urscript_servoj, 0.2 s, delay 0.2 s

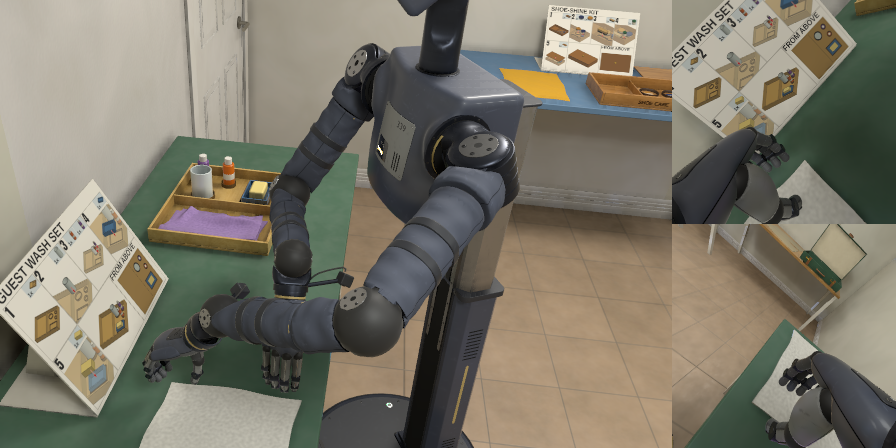R joints 32 5 -73 96 27 -64 10, 358 165 76, -1 0 -100, 38 92 -1, 46, tips 15 17 124, 21 77 126, 4 78 126, -12 78 121, -28 80 110. L joints 69 35 -104 87 -130 30 -146, 560 94 65, 0 0 -100, -76 65 0, 45, tips 15 -17 124, 21 -77 125, 4 -78 125, -12 -78 122, -28 -80 109. Torso joints 830. Base. Camera 625 977 975, -32 -78 -54, -94 34 6
servoj([0.5632, 0.0845, -1.2788, 1.6803, 0.4695, -1.1165, 0.1738]) # right
rq_move(133) # right
set_thumb([0.015, 0.017, 0.124]) # right
set_index([0.021, 0.077, 0.126]) # right
set_middle([0.004, 0.078, 0.126]) # right
set_ring([-0.012, 0.078, 0.121]) # right
set_little([-0.028, 0.080, 0.110]) # right
servoj([1.2002, 0.6101, -1.8204, 1.5210, -2.2720, 0.5183, -2.5448]) # left
rq_move(134) # left
set_thumb([0.015, -0.017, 0.124]) # left
set_index([0.021, -0.077, 0.125]) # left
set_middle([0.004, -0.078, 0.125]) # left
set_ring([-0.012, -0.078, 0.122]) # left
set_little([-0.028, -0.080, 0.109]) # left
set_torso([0.830])
set_base([0.000, 0.000, 0.0000])

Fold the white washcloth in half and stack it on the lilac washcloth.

servoj([0.5432, 0.0369, -1.2656, 1.5810, 0.3958, -1.0730, 0.2226]) # right
set_index([0.021, 0.078, 0.126]) # right
set_little([-0.028, 0.080, 0.109]) # right
servoj([1.1729, 0.5780, -1.7958, 1.5067, -2.3243, 0.5482, -2.4860]) # left
rq_move(135) # left
set_index([0.021, -0.076, 0.125]) # left
set_middle([0.004, -0.077, 0.125]) # left
set_little([-0.028, -0.079, 0.109]) # left
set_base([0.000, 0.000, 0.0003])
